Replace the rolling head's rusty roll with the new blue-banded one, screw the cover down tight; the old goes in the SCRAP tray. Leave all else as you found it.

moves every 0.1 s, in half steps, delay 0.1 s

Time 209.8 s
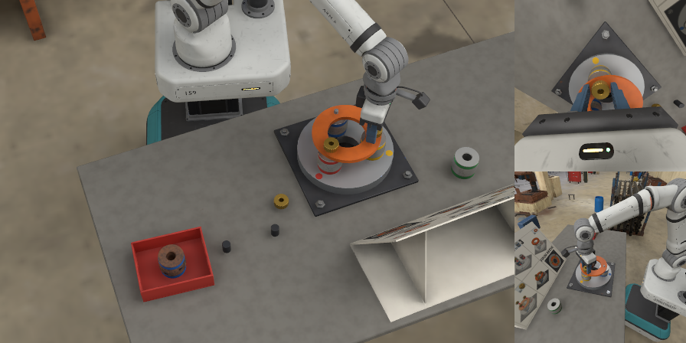C556 R555869522500600500465500406038e492783584

R500500500500492500500
R500500500500454500500
R500500500500412500500
R500500500500392500500
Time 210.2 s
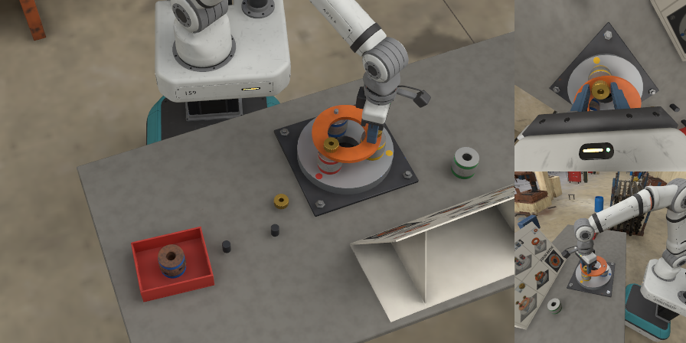C556 R555869522500600500498500400038e492783584

R500500500500388500500
R500500500500386500500
R500498500500388500500
R500498500500388500500
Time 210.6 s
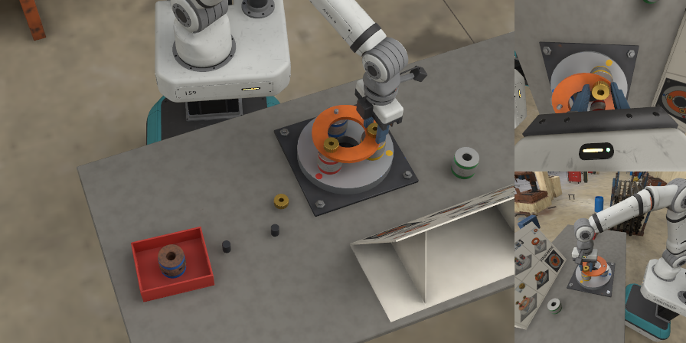C556 R555869522500600500573500431038e492783584

R500500500500388500500
R500500500500388500500
R500500500499388502500
R500500500499388502500
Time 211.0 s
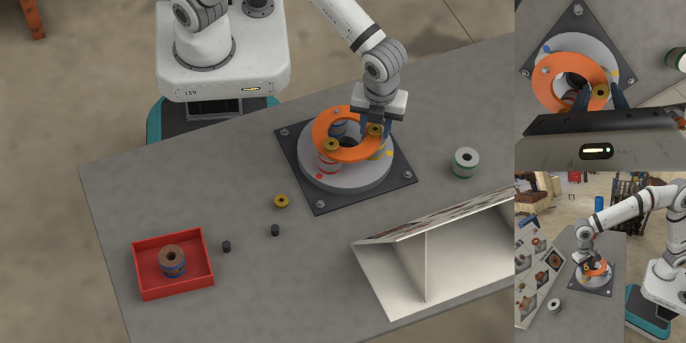C556 R555869522500600500600500497038e492783584

R500500500500386500500
R500500500500386500500
R499498502500388500500
R499500502499388502500
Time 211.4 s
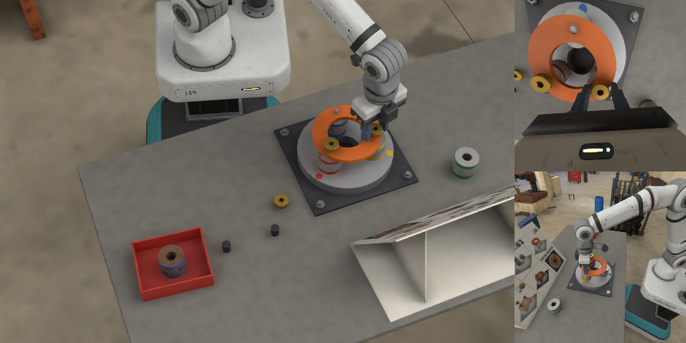C556 R555869522500600500569500573038e492783584

R500500500499388502500
R500500500500388500500
R500498500500388500500
R500498500500388500500
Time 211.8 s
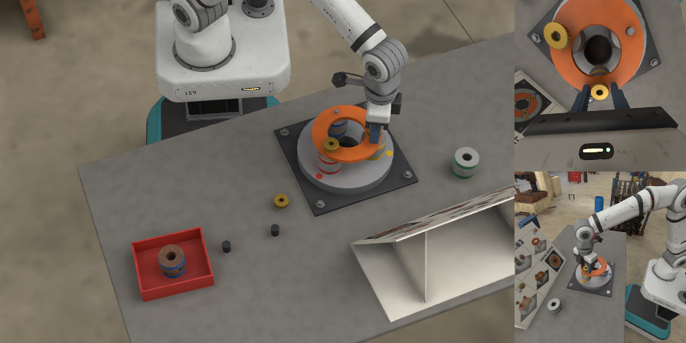C556 R555869522500600500492500600038e492783584

R500500500500388500500
R500500500500388500500
R500500500500388500500
R500500500500388500500
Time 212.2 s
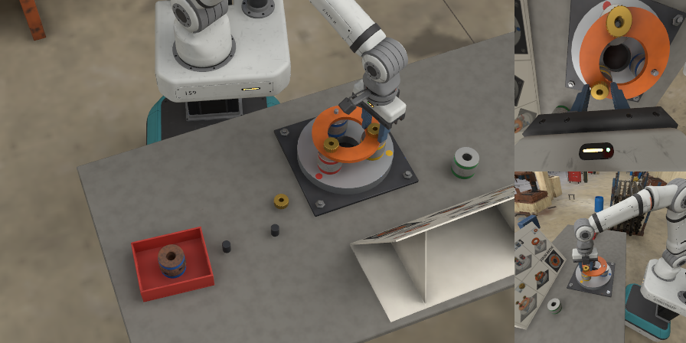C556 R555869522500600500421500561038e492783584

R500500500498386499500
R500500500498386499500
R500500500499396502500
R500500500499434502500
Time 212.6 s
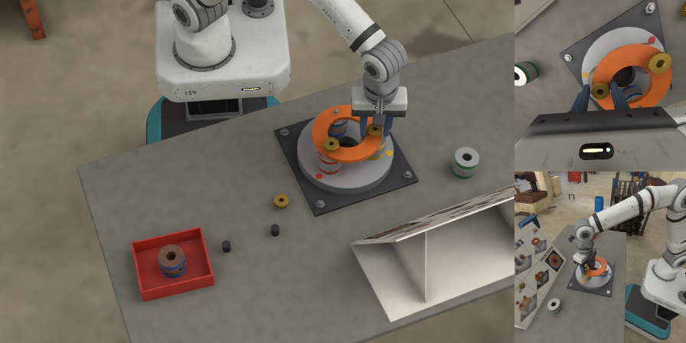C556 R555869522500600500402500482038e492783584

R500498500500476500500
R499498502
hold
R500500500500500500461
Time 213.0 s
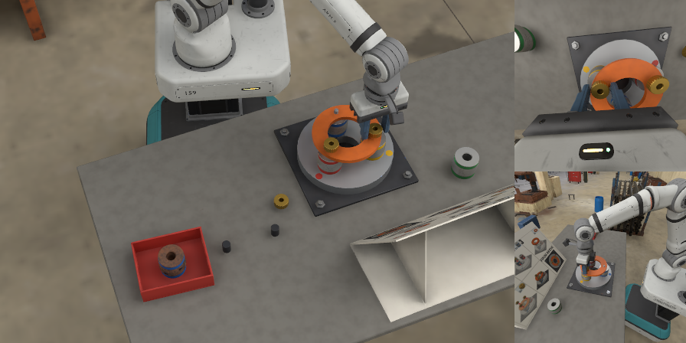C556 R555869522500600500407500464038e492783584

hold
hold
hold
hold
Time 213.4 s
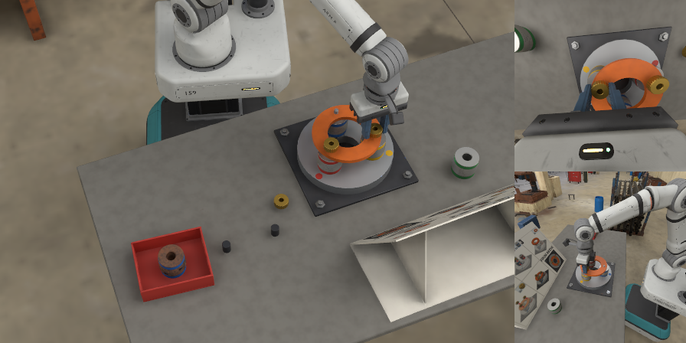C556 R555869522500600500407500463030e492783584

hold
R500500500500508500500
R500500500500548500500
R500500500500588500500
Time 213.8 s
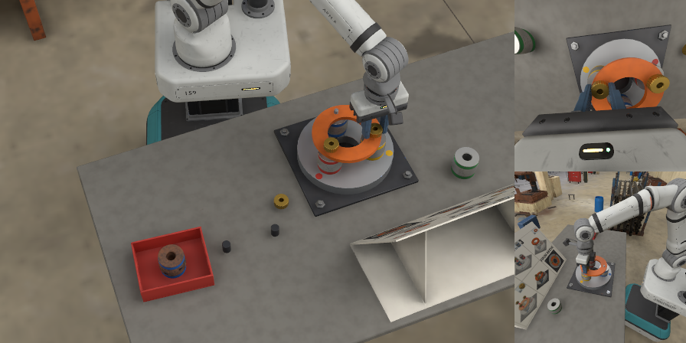C556 R555869522500600500403500477030e492783584

R500500500500608500500
R500500500501612498500
R500500500501612498500
R500500500500612500500
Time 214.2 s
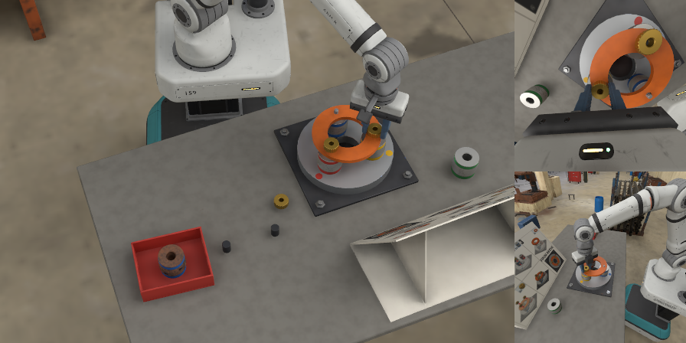C556 R555869522500600500417500555030e492783584

R500500500500614500500
R499500502500614500500
R499500502498612499500
R497500501498612499500
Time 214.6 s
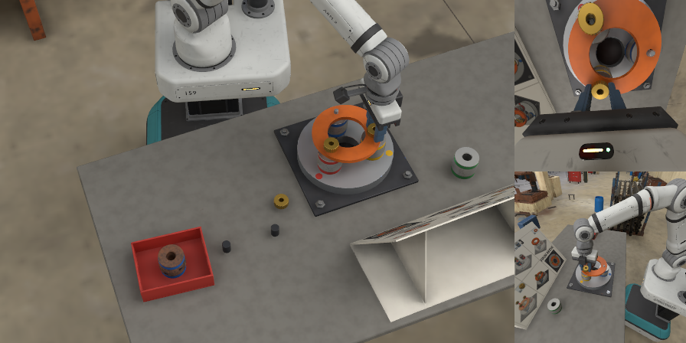C556 R555869522500600500486500599030e492783584

R497500501501612498500
R499500502501612498500
R499500502500612500500
R499500502500612500500
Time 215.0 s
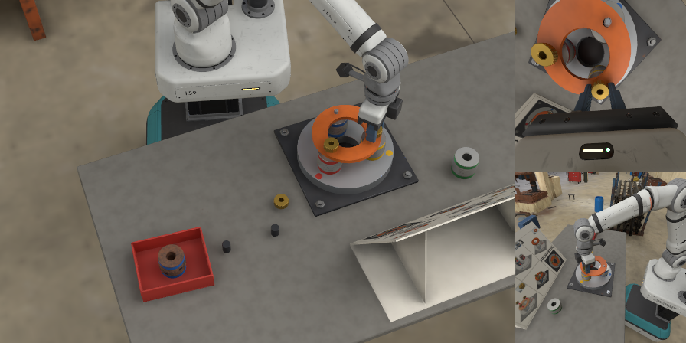C556 R555869522500600500564500577030e492783584

R499500504500614500500
R499500504500614500500
R499500504500612500500
R499500504501612498500
